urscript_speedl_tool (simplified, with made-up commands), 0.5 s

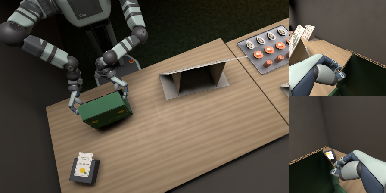R -365 765 216, 59 55 -59, -70 -2 -71, 1, tips 13 35 104, 17 50 107, 4 47 105, -10 46 101. L -171 765 291, -3 55 -83, -100 2 5, 1, tips 15 -34 104, 19 -49 106, 3 -46 105, -11 -44 102. Base. Camera 1732, -6 93 36, 100 6 0

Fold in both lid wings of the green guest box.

right: speedl(in_tool([-0.034, -0.014, -0.012, -0.02, 0.10, -0.05]), a=5)
right: rq_move(255)
right: set_thumb([-0.001, -0.002, 0.002])
right: set_index([0.000, 0.000, 0.000])
right: set_middle([0.000, 0.000, 0.000])
right: set_ring([0.000, 0.000, 0.000])
left: speedl(in_tool([-0.035, 0.012, -0.013, 0.02, 0.10, 0.04]), a=5)
left: rq_move(255)
left: set_thumb([0.000, 0.000, 0.000])
left: set_index([0.000, 0.000, 0.000])
left: set_middle([0.000, 0.000, 0.000])
left: set_ring([0.000, 0.002, 0.000])
set_base([0.000, 0.000, 0.000])
